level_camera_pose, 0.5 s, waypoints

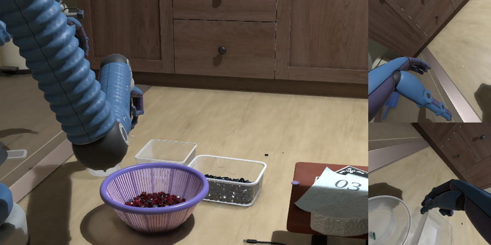R -186 658 1765, 0 100 2, 31 -2 95, 0, tips 14 34 144, 22 50 142, 6 48 138, -9 32 71. L -358 469 1886, 0 100 0, -28 -1 -96, 116, tips 15 27 139, 23 -111 142, 6 -111 142, -11 -112 137. Camera 781, -1 35 94, 100 2 0
R453665691500600502531498595000t500500500i500500500m500500500r500500500 L411617721500600500472499404116t500500500i500500500m500500500r500500500

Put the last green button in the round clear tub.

R434672680501600503528497596000t499503500m500497498
